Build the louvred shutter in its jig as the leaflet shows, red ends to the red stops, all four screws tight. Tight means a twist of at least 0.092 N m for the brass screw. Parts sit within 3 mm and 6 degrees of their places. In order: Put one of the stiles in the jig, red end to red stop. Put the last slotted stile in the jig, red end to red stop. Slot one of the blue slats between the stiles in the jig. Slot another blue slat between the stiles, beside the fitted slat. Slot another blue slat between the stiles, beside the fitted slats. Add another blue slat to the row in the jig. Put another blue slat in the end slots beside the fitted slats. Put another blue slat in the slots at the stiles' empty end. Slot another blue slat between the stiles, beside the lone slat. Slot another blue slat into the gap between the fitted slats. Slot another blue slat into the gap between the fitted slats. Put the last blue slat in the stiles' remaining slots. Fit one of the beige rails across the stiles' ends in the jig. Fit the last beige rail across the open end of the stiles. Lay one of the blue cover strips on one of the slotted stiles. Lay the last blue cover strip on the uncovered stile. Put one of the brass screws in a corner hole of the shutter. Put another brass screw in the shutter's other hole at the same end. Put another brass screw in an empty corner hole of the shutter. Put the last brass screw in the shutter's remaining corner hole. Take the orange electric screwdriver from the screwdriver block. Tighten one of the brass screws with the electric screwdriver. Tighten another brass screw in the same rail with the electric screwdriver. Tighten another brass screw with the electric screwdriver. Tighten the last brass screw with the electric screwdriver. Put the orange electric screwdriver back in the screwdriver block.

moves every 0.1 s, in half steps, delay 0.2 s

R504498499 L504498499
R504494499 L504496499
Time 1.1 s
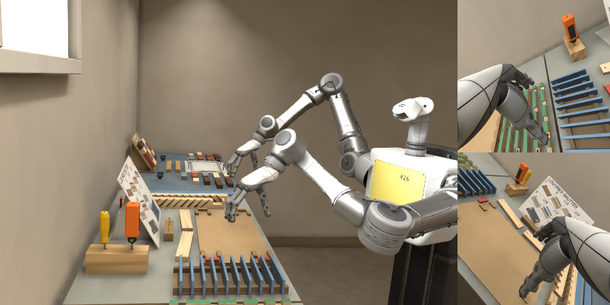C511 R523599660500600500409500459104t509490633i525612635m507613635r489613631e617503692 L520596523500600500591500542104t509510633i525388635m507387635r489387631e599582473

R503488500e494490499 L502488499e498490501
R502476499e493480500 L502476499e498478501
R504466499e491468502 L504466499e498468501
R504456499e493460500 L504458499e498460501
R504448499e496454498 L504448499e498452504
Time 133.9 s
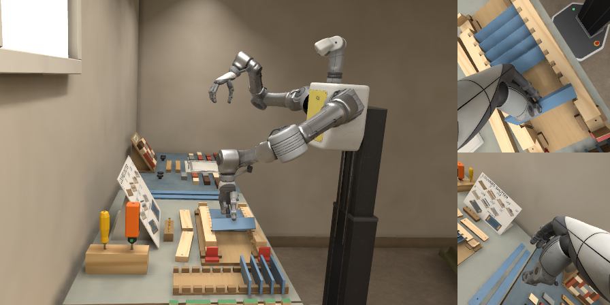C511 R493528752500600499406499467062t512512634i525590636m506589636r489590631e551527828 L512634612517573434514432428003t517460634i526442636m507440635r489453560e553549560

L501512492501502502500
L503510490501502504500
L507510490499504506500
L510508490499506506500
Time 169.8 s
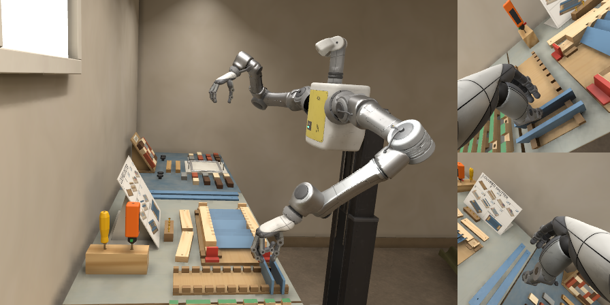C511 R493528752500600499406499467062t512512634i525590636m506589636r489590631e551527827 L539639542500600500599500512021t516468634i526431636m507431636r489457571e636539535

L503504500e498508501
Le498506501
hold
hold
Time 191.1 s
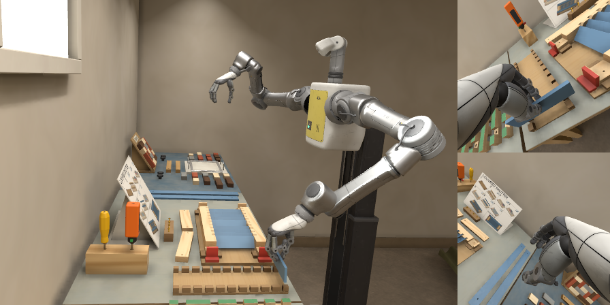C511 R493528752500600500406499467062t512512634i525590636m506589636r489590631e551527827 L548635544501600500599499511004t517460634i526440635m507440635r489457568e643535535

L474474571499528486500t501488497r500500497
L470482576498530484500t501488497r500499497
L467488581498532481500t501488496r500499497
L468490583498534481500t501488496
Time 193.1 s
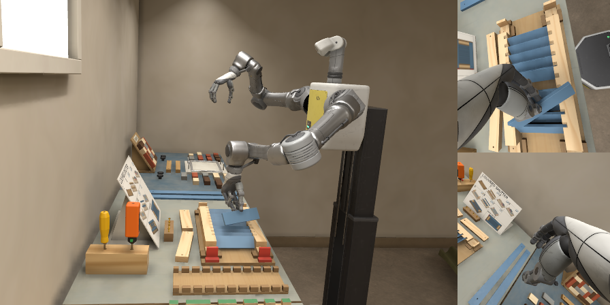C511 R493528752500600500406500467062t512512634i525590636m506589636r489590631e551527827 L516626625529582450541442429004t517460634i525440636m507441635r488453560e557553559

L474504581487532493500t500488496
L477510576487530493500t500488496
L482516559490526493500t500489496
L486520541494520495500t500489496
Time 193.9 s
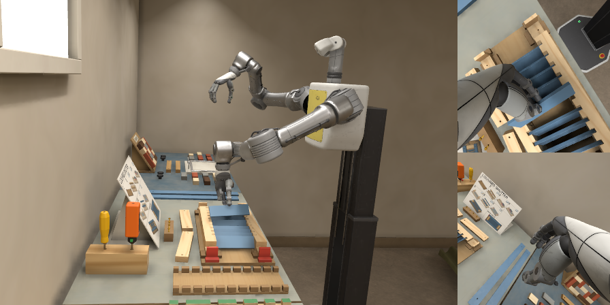C511 R493528752500600499406499467062t512512634i525590636m506589636r489590631e551526827 L508632647517571431510429430004t517460634i525441636m507441635r488453560e536557588

Lt500488496
Lt499488496
Lt499488496
Lt499488496
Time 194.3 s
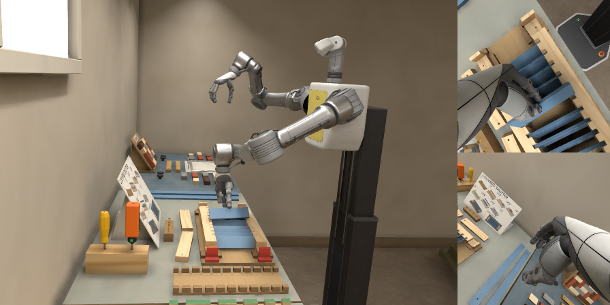C511 R493528752500600499406499467062t512512634i525590636m506589636r489590631e551527828 L508633647516570431509429430004t517460634i525441636m507441635r488453560e536558588

Lt499488496
Lt499488496
L503500498t499488496
L504500495t499488496
Lt499488496
Lt499488496
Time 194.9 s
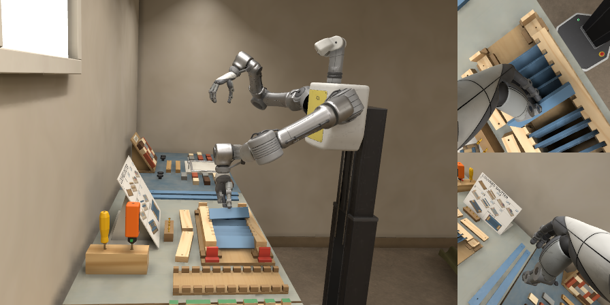C511 R493528752500600499406499467062t512512634i525590636m506589636r489590631e551527828 L508634646516570431509429430004t517460634i525441636m507441635r488453560e536558588

Lt499488496
Lt499488496
Lt499488496
L503500500501502502500t499488496
L503504498503504500500t499488496
L502508493t499488496
L501508492500502500500t499488496
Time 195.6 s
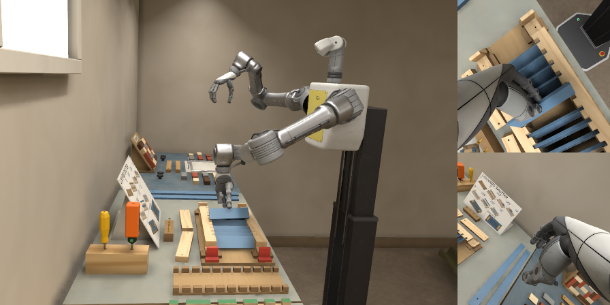C511 R493528752500600499406499467062t512512634i525590636m506589636r489590631e551527828 L508634646515571431509430429004t517460634i525441636m507441635r488453560e537558587

L503508490500502503500t499488496
L505508491500504503500t499488496
L507508490499504506500t499488496
L508508491499506506500t499488496
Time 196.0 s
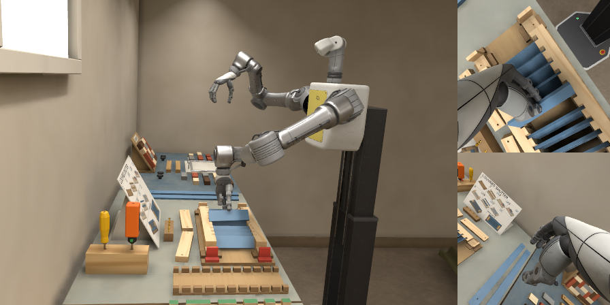C511 R493528752500600499406499467062t512512634i525590636m506589636r489590631e551527828 L508636645514571431508430429004t517460634i525441636m507441635r488453560e537558587

L509510488499506506500t499488496
L506510488t499488496
L504508489500502503500t499489496
L504504492t499489496
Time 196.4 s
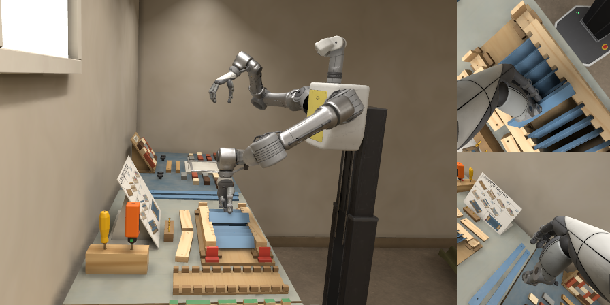C511 R493528752500600499406499467062t512512634i525590636m506589636r489590631e551527828 L509638643509571430508430429004t517460634i525441636m507441635r488453560e539559585

Lt499488496
Lt499488496
Lt499488496
Lt498488496
L502498499t499494498i500503499m500503498
L500496500t500499500i500501500m500501500
Lt500501500i500499500m500499500
hold
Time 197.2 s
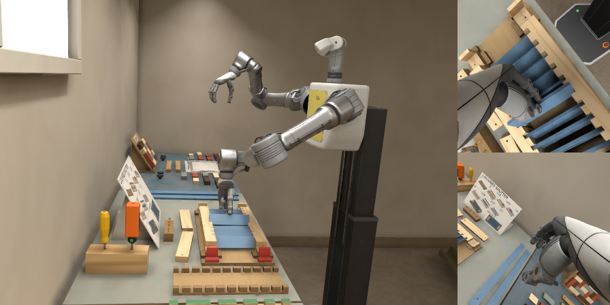C511 R493528752500600499406499467062t512512634i525590636m506589636r489590631e551527828 L509639642508571430508430429004t517461634i526441636m507441635r488453560e540560584

L503496500t500500499i500499500m500499500
L504492505t500501500i500498500m500499500
L502480509t499505500i500495500m500495500
L500466510t499508500i500490500m500490500r500502505
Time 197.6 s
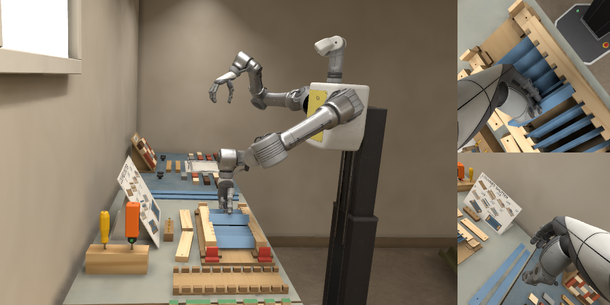C511 R493528752500600499406499467062t512512634i525590636m506589636r489590631e551527828 L509638643508571430508430429007t516462634i526439636m507439636r488453560e539560584

L498456507503498500500t498510500i500489500m500488500r501503507
L496452501504494502500t498511500i500489500m500488500r501503507
L491458492504488502500t498511500i500489500m500489500r500501506
L485466484507482502500t498511500i500489500m500490500
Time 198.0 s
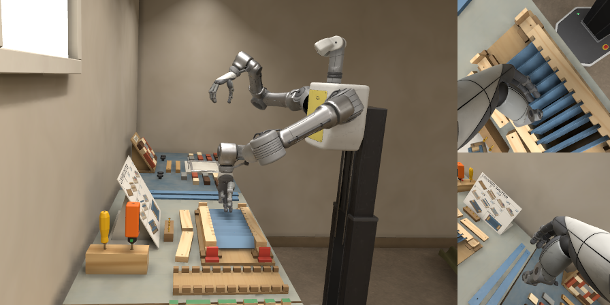C511 R493528752500600499406499467062t512512634i525590636m506589636r489590631e551527828 L508632644508572431509431429028t515472634i526428636m507428635r489456566e538557584

L478480471512476503500t498510500i500490500m500491500
L471496462515472506500t499506500r500500501
L467506454516468508500t500502500
L467510454518466507500
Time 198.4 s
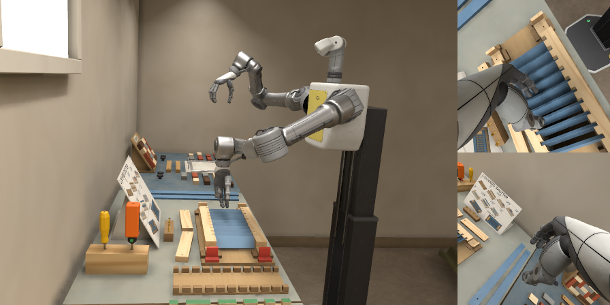C511 R493528752500600499406499467062t512512634i525590636m506589636r489590631e551527827 L504626640517577439523437426056t513486634i526414636m507414636r489456571e541554577

L467508454518466507500
L469510456516468508500
L469510456515468509500
L470510455514468512500
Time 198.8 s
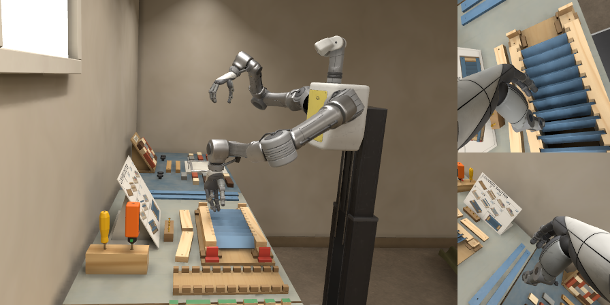C511 R493528752500600499406499467062t512512634i525590636m506589636r489590631e551527828 L497629632526585454543447427057t513486634i526413636m507413636r489456571e547555570

L471510452513466513500e531506471
L472508454513466513500e530508474
L472508454513468513500e532508476
L473508455512468516500
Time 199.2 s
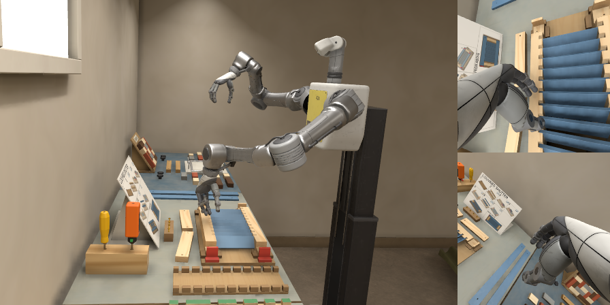C511 R493528752500600499406499467062t512512634i525590636m506589636r489590631e551527828 L491631625529590467561456434057t513486634i526413636m507413635r489456571e552557565

L473510455512466516500
L471510456511466514500
L473510458509468515500
L474508460508468517500
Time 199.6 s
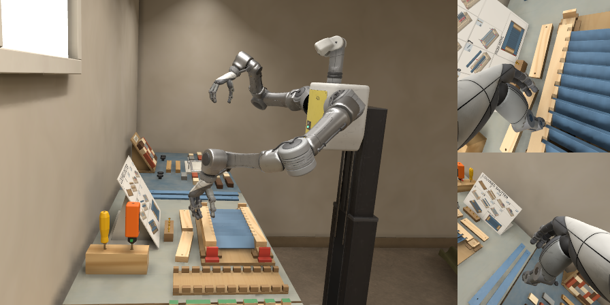C511 R493528752500600499406499467062t512512634i525590636m506589636r489590631e551527828 L485633616526595482579468447057t513486634i526413636m507413635r489456571e559559560

L475510461506468518500
L475510461505466519500
L475512461505466519500
L475512461505466519500
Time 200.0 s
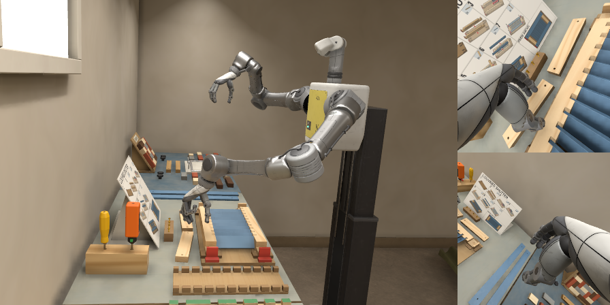C511 R493528752500600499406499467062t512512634i525590636m506589636r489590631e551527828 L478636608517598493593482468057t513486634i526413636m507413635r489456571e567564558

L475512464503470518500
L477516467502472516500
L481522472501474514500
L484528477503480513500
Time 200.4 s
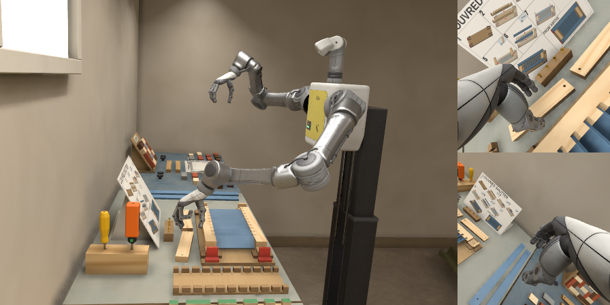C511 R493528752500600499406499467062t512512634i525590636m506589636r489590631e551527828 L472639600506600499599493489057t513486634i526413636m507413635r489456571e572571559

L489530483502486509500
L495530491
L501524494500496503500
L502516499
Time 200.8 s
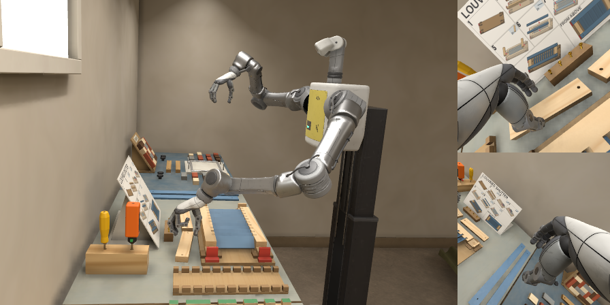C511 R493528752500600499406499467062t512512634i525590636m506589636r489590631e551527828 L469644597501600501600499500057t513486634i526413636m507413635r489456571e574576561

L503508500498500501500
hold
hold
hold
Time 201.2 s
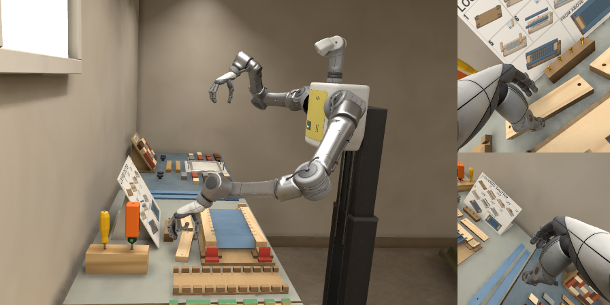C511 R493528752500600499406499467062t512512634i525590636m506589636r489590631e551527828 L469647596500600500600500501057t513486634i526413636m507413635r489456571e575579563

hold
hold
L501498502
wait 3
L503502498
L505508496
L503516498
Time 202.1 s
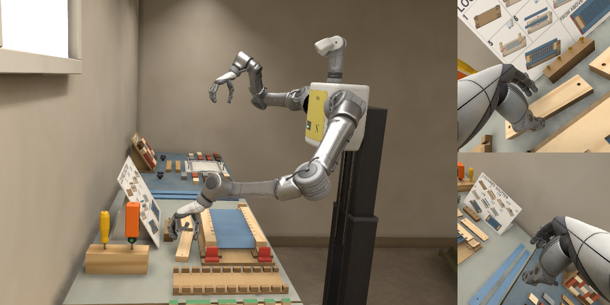C511 R493528752500600499406499467062t512512634i525590636m506589636r489590631e551527828 L469647597500600500600500501057t513486634i526413636m507413635r489456571e574579564

L503522500
L504526502
L503526500e495508509
L503520500
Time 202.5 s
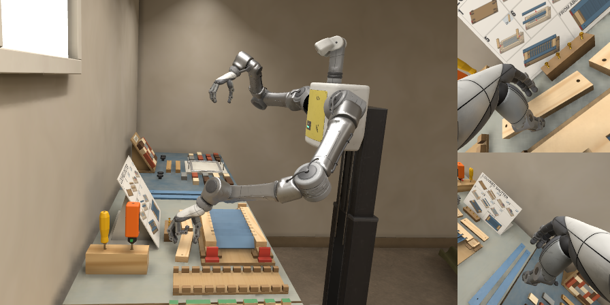C511 R493528752500600499406499467062t512512634i525590636m506589636r489590631e551527828 L469652596500600500600500501057t513486634i526413636m507413635r489456571e575581565

L503512498
hold
hold
hold
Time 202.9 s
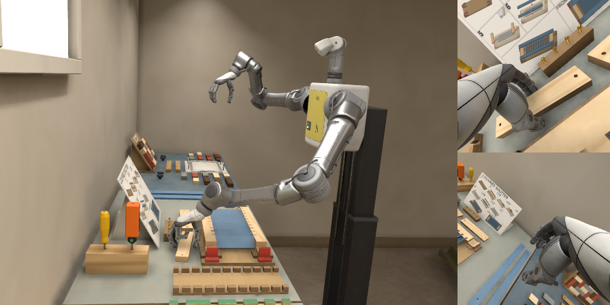C511 R493528752500600499406499467062t512512634i525590636m506589636r489590631e551527827 L469655596500600500600500501057t513486634i526413636m507413635r489456571e575582566

Lt501496500i500504500m500504500
L502496499t501494500i500505500m500505500
Li500505500m500505500
Lt501496500i500506500m500505500
Lt501496500i500506500m500505500
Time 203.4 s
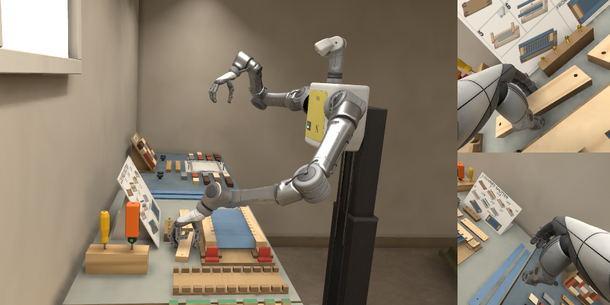C511 R493528752500600499406499467062t512512634i525590636m506589636r489590631e551527828 L469655596500600500600500501050t513483634i526416636m507417635r489456571e575582566

Li500506500m500506500
L503492500i500502499m500502499
L503486500t501488498i499505498m500504498r500500498
L503472500501504502500t502480496i499508498m500507497r500500497
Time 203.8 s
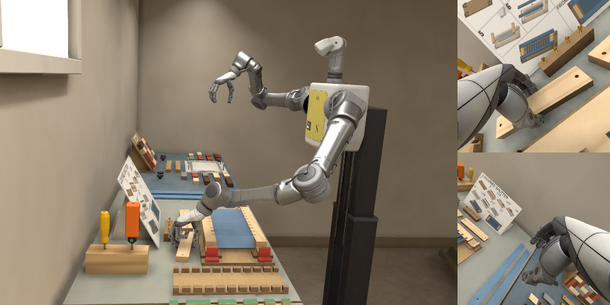C511 R493528752500600499406499467062t512512634i525590636m506589636r489590631e551527828 L469655596500600500600500501042t514480634i526422636m507422636r489456571e575581566

L503458500501506502500t502479495i499509498m499508497r500500497
L505444496500512500500t502479495i499511498m499510497r500500497
L508436494500518500500t501480495r500500497
L510436493500526500500t501480496r500499497
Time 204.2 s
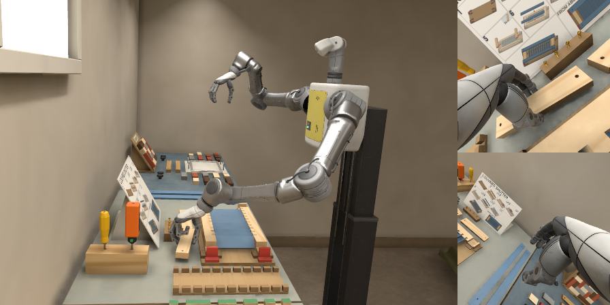C511 R493528752500600499406499467062t512512634i525590636m506589636r489590631e551527828 L469649596499600500600501498040t514478634i526422635m507421635r489456568e575577562

L512440493500530500500t501480496r500499497
L518446491502534499500t501480496r500499497
L524450489502538499500t501480495r500499497
L530456487502538499500t501480495
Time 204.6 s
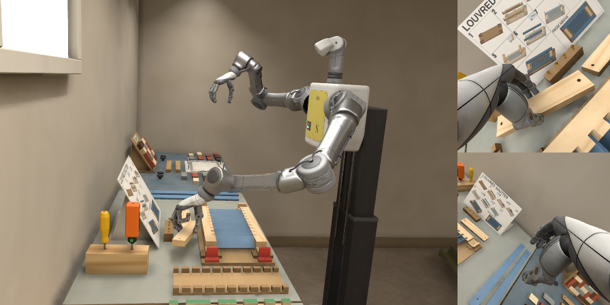C511 R493528752500600499406499467062t512512634i525590636m506589636r489590631e551527828 L471637595499600500598501480040t514478634i526423635m506422635r489455564e575566553

L539462485500538500500t501480495r500499498e503422462
L549470485502538499500t501480495e510424464
L558476483502538499500t501480495r500499499
L561482484502538499500t501480496
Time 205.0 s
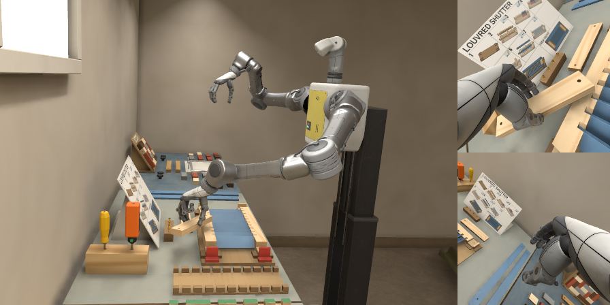C511 R493528752500600499406499467062t512512634i525590636m506589636r489590631e551527828 L478629592499600500589501454040t514478634i526423635m506422635r489454561e578551545

L559484482502538499500t501480496
L558490483500538497500t501480496
L556494484500538497500t501479495
L555502486499538498500t501479495
